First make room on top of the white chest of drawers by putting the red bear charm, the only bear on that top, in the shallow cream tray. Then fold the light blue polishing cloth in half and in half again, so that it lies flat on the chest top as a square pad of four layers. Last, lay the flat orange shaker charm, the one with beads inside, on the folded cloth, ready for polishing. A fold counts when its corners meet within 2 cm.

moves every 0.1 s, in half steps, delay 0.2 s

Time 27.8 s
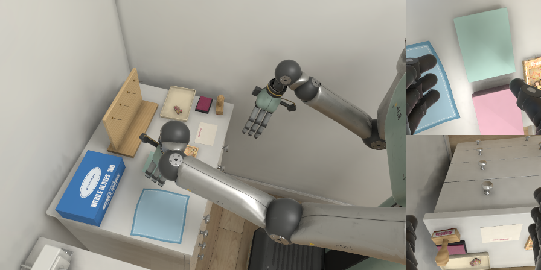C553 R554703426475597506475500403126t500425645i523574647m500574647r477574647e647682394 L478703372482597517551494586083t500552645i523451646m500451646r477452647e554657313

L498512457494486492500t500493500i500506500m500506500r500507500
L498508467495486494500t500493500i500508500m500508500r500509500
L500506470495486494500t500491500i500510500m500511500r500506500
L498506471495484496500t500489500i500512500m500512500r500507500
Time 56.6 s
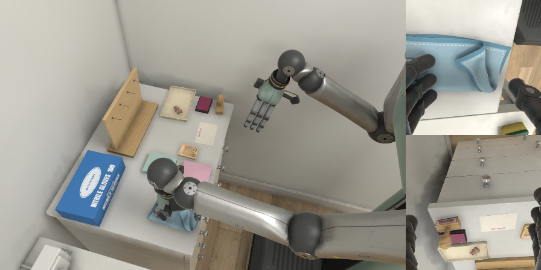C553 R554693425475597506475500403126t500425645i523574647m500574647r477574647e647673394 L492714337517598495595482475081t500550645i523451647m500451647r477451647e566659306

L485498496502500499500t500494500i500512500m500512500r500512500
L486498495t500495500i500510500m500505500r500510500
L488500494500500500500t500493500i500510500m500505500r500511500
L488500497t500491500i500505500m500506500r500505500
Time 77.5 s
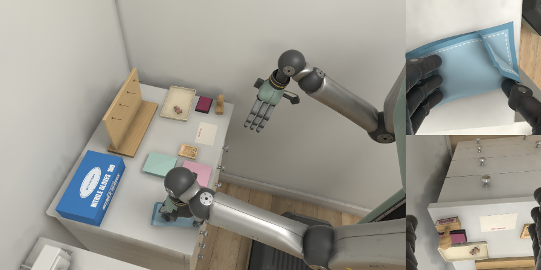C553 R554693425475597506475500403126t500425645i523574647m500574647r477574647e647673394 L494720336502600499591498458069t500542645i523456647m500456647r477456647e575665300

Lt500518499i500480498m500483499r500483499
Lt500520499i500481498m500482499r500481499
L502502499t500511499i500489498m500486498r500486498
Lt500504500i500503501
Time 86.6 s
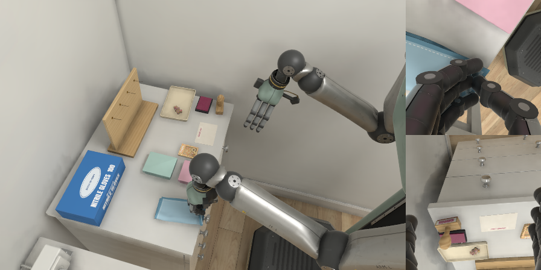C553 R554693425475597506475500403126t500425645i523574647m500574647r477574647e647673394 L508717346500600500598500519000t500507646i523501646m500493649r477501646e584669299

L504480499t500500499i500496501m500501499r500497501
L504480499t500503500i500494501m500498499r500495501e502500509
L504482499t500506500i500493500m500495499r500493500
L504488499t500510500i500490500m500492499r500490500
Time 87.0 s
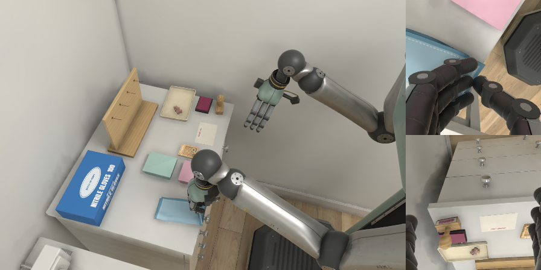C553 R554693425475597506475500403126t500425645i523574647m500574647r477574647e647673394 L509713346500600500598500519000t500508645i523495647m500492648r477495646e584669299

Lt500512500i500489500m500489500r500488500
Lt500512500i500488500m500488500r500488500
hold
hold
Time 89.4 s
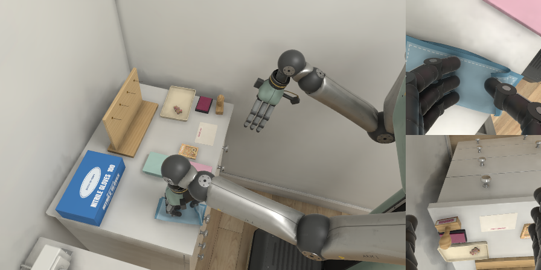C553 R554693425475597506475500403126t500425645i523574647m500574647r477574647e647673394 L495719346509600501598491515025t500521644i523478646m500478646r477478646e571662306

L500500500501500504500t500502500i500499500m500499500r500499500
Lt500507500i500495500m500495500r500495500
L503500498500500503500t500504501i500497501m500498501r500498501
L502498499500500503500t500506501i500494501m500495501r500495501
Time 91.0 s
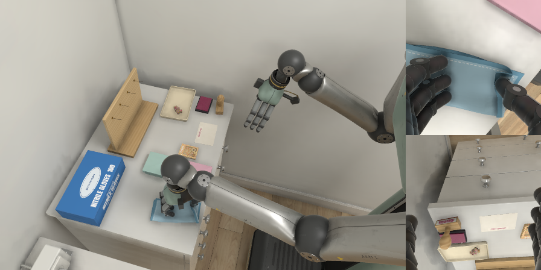C553 R554693426475597506475500403126t500425645i523574647m500574647r477574647e647673394 L492720346504600501599496515049t500534645i523464646m500467647r477467647e571662305

L500498500t500502500i500497500m500497500r500497500
Lt500506500i500494500m500494500r500494500
L502500499t500508500i500492500m500492500r500492500
Lt500511500i500488500m500491500r500490500
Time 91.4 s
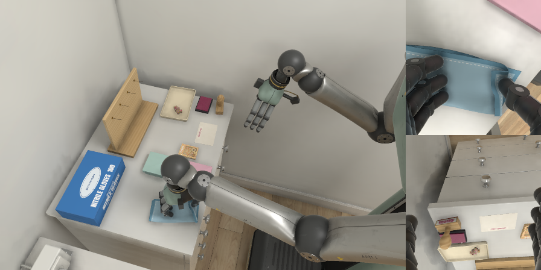C553 R554693425475597506475500403126t500425645i523574647m500574647r477574647e647673394 L492720346504600501599496515058t500538645i523458646m500462647r477463647e571662305

Lt500512500i500486500m500488500r500488500
Lt500512500i500484499m500485499r500485500
Lt500511500i500485498m500484498r500485499
Lm500487499r500487499
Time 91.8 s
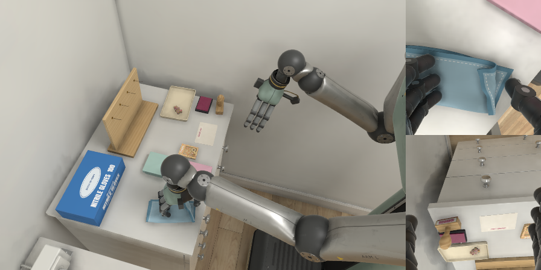C553 R554693425475597506475500403126t500425645i523574647m500574647r477574647e647673394 L492720346504600501599496515077t500547645i523448646m500453647r477454647e571662305

L502500499500500500500i500498500m500497500r500491499
Li500506501m500504501
L502498499i500508502m500506501r500499500
Li500508501m500505501r500501500
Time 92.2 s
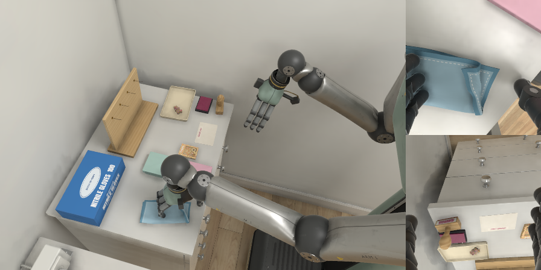C553 R554694425475597506475500403126t500425645i523574647m500574647r477574647e647673394 L492720346504600501599496515102t500557645i523434645m500437646r477438646e571662305

Li500506501m500504500r500505500
Li500505501m500503500r500506501
Li500504501r500505501
Lm500500501
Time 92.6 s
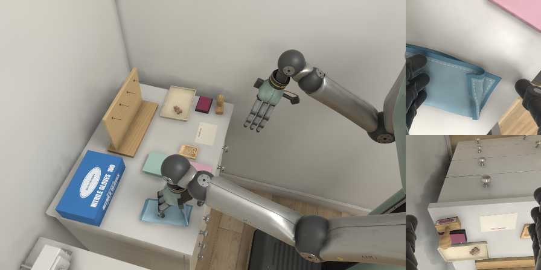C553 R554693425475597506475500403126t500425645i523574647m500574647r477574647e647673394 L492720346504600501599496515097t500558645i523442646m500443647r477438646e571662305

L502500499500500500500m500499500r500502500
L502498499m500500501
L503486498500500497500t500498500i500501500m500501500r500501500
L503476498501500494500t500494501i500503500m500504500r500503501
L500480500499500496500t500497500i500502500m500502500r500503500
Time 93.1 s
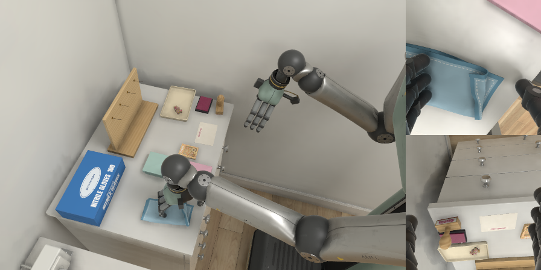C553 R554693425475597506475500403126t500425645i523574647m500574647r477574647e647673394 L492720346504600501599496515097t500558645i523445647m500444647r477443647e571662305

L497490500i500501500m500499500r500502500
L496494498t500492500i500504500m500503500r500505500
L495496496t500499500i500502500m500503500r500501500
L492498496t500497500i500505500m500506500r500504500
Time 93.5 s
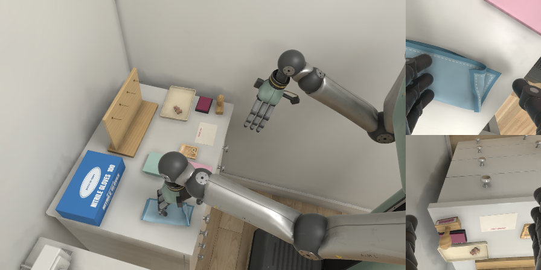C553 R554693426475597506475500403126t500425645i523574647m500574647r477574647e647673394 L492716346506600501599494515091t500555645i523447647m500446647r477446647e570661306

L492498496t500496500i500506500m500508500r500506500
L493498498t500492500i500509500m500510500r500509500
L493500498t500491500i500510500m500511500r500511500
L493500498t500492500i500511500m500511500r500511500
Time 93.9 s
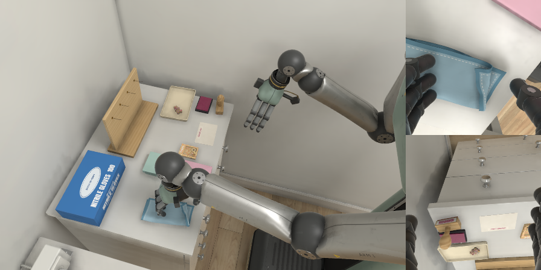C553 R554693425475597506475500403126t500425645i523574647m500574647r477574647e647673394 L490716346507600501599493515083t500551645i523451647m500451647r477450647e568660306

L493498498t500493500i500510500m500510500r500511500
L493496498t500494500i500506500m500505500r500511500
L493498498t500493500i500505500m500505500r500505500
L493500498t500491500i500505500m500505500r500505500
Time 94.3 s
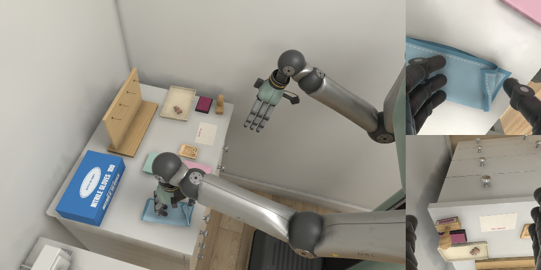C553 R554693425475597506475500403126t500425645i523574647m500574647r477574647e647673394 L488716346507600501599493515062t500543645i523463647m500463647r477462647e566659307

L493500498t500489500i500505500m500506500r500505500
L496502498t500495500i500505500m500506500r500505500
L502508499t500494500i500505500m500505500r500505500
L503512498500500503500t500496499i500502499m500502499r500502499
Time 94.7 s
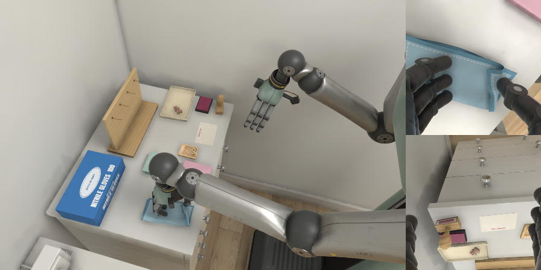C553 R554693425475597506475500403126t500425645i523574647m500574647r477574647e647673394 L486717345507600501599493515048t500534645i523469647m500469647r477469647e565658307

L502512499t500490498i500505499m500505499r500505499
L502512499t500497500i500502500m500501500r500501500
L502510499500500503500t500496499i500502500m500503500r500502500
L502506499t500502500i500500501m500499500r500499500
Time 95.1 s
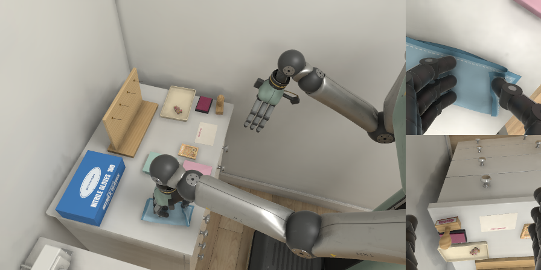C553 R554693425475597506475500403126t500425645i523574647m500574647r477574647e647673394 L486719345505600500599495515037t500528645i523473646m500474646r477474646e565659306

Lm500499500r500499500
hold
Li500498500
L504504499t500502500i500496500m500497500r500497500
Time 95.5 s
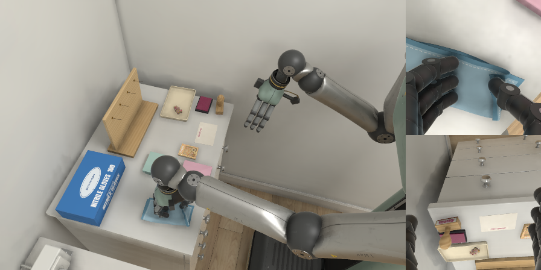C553 R554693425475597506475500403126t500425645i523574647m500574647r477574647e647673394 L486720345504600500599496515035t500527644i523475646m500475646r477475646e565659306

L506504498500500500500t500503500i500494500m500496500r500496500
L507502500500500503500i500494501r500497500
L507502500t500505500i500491501m500493500r500494500
L507502500t500503501i500493502m500495501r500496501
Lt500506501i500490501m500492501r500493501
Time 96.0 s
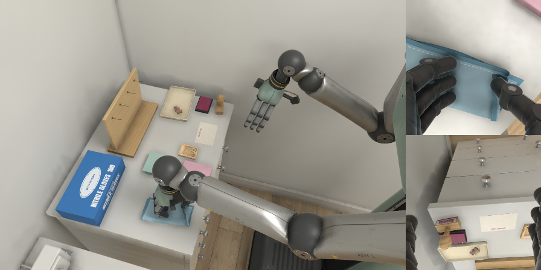C553 R554693425475597506475500403126t500425645i523574647m500574647r477574647e647673394 L487720345503600500599497515039t500529644i523472646m500472646r477472646e566660305

L506504498500500500500i500492501m500495501
L506504498t500508500i500489500m500492500r500492500
L506504498t500504500i500493501m500495500r500495500
L506504498t500505500i500491501m500493500r500493500
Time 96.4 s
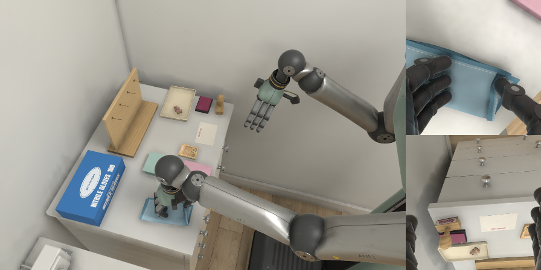C553 R554693426475597506475500403126t500425645i523574647m500574647r477574647e647673394 L487720346502600500599498515049t500534645i523466647m500466647r477467647e567660305

L506502498t500502500i500494500m500495500r500494500
L508504497t500505500i500491500m500492500r500492500
L508504497500500500500t500503500i500493500m500497500r500497500
L506502498t500506500i500491500m500496500r500495500
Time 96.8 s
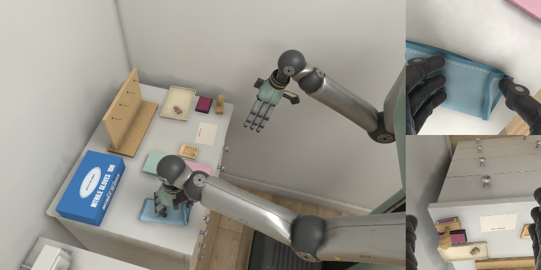C553 R554693425475597506475500403126t500425645i523574647m500574647r477574647e647673394 L488720346501600500599498515061t500539645i523460647m500460647r477460647e568661305

L504502499t500504500i500494500r500497500
L504502499t500506500i500492500m500495500r500494500
L506502498t500508500i500491499m500491499r500491499
Lt500509500i500489499m500489499r500488499
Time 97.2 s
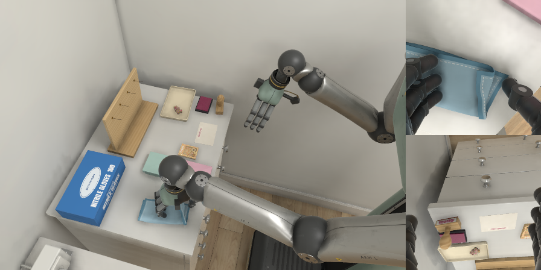C553 R554693425475597506475500403126t500425645i523574647m500574647r477574647e647673394 L489720346501600500599499515070t500543645i523452647m500456647r477456647e569662304

Li500491499m500490499r500490499
Lr500493499
Li500498500
Li500501500m500499500r500499500
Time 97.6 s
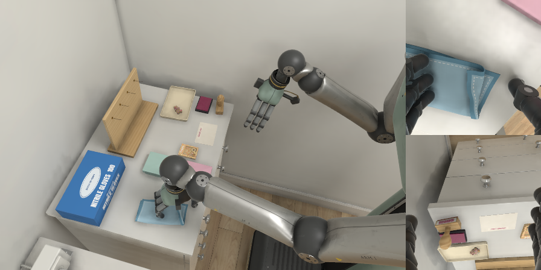C553 R554693426475597506475500403126t500425645i523574647m500574647r477574647e647673394 L489720346501600500599499515088t500551645i523442646m500445646r477445646e569662304

Li500503501m500501501r500503501
Li500505501m500503501r500505501
Lt500501500i500506501m500504501r500505501
Li500506501r500505501
Li500506501m500504501r500504501
L504494499i500506501m500504500r500504501
L504486499r500503500
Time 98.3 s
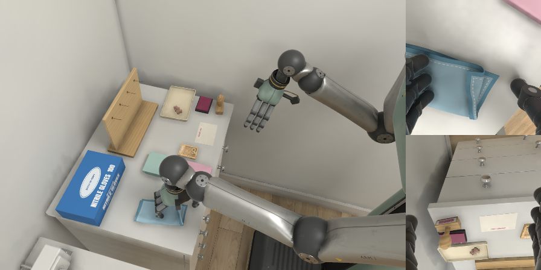C553 R554693425475597506475500403126t500425645i523574647m500574647r477574647e647673394 L489720346501600500599499515090t500553645i523444646m500445646r477446646e569662304

L508482497501496494500r500501500
L511484492502494486500i500500499r500499500
L514488489504490479500m500499500r500498500
L518488491505488476500i500498500
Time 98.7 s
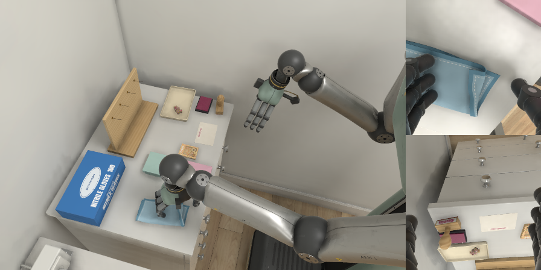C553 R554693425475597506475500403126t500425645i523574647m500574647r477574647e647673394 L490718346503600501599497516086t500553645i523450647m500449647r477450647e570662305

L518492494503492480500
L515498496502496489500
L512504499501498494500
L513508500
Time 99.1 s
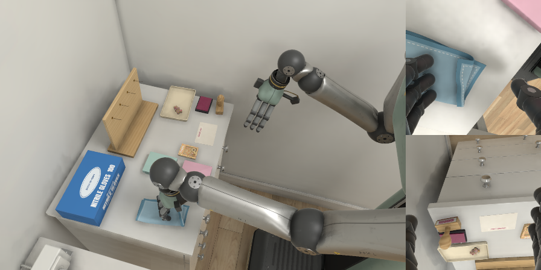C553 R554693425475597506475500403126t500425645i523574647m500574647r477574647e647673394 L494716344518598504596481523087t500553645i523448647m500448647r477449647e568660308

L511506502
L511500502
L511500502
L511500502
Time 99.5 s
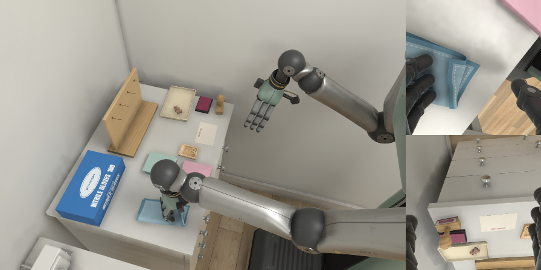C553 R554693425475597506475500403126t500425645i523574647m500574647r477574647e647673394 L496718344520598505595479524087t500553645i523448647m500448647r477448647e569660309

L511498502
L512494499i500501500
L510490500
L510490503
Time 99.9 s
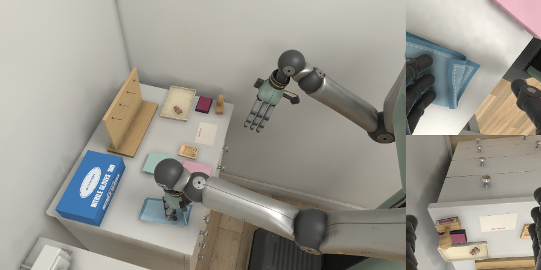C553 R554693425475597506475500403126t500425645i523574647m500574647r477574647e647673394 L498718345520598505595479524087t500553645i523448647m500448647r477448647e571661309

L511490502
L514490502
L517490502
L518492504e508504494
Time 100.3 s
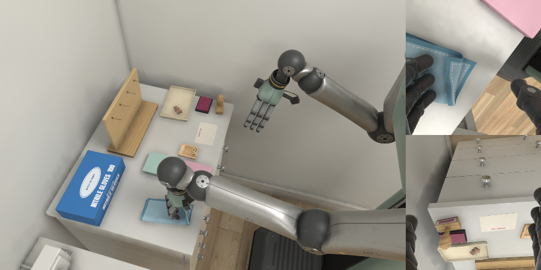C553 R554693425475597506475500403126t500425645i523574647m500574647r477574647e647673394 L500716345520598505595479524087t500553645i523448647m500448647r477448647e572662309

L520496503
L520500503
L514500502
L508498501
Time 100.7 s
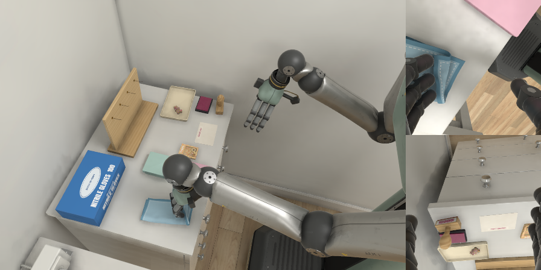C553 R554693426475597506475500403126t500425645i523574647m500574647r477574647e647673394 L504714346520598505595479524087t500553645i523448647m500448647r477448647e575663308

hold
hold
L495498496500500503500m500501500
L488498494499500506500t500496500i500504500m500504500r500503500
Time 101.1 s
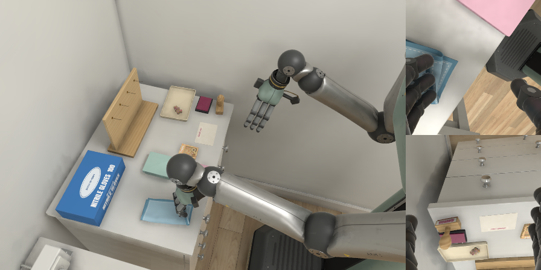C553 R554693425475597506475500403126t500425645i523574647m500574647r477574647e647673394 L506714347520598505595479524087t500553645i523448647m500448647r477448647e576664308

L487496492499502506500m500505500r500504500
L490496493499502506500t500494500i500506500m500506500r500506500
L490498493499502506500t500492500i500507500m500508500r500507500
L488500494498502507500t500491500i500509500m500506500r500509500
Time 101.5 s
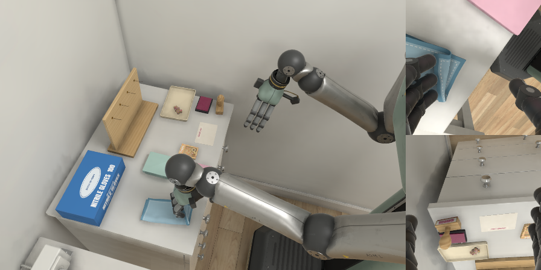C553 R554693425475597506475500403126t500425645i523574647m500574647r477574647e647673394 L503714346518598504596482523082t500551645i523451647m500451647r477450647e576664307

L486500495499500508500t500492500i500511500m500507500r500511500
L486502495499500508500t500493500i500511500m500509500r500512500
L486502495499500508500t500494500i500511500m500511500r500511500
L485502496497500510500t500492500i500505500m500512500r500505500
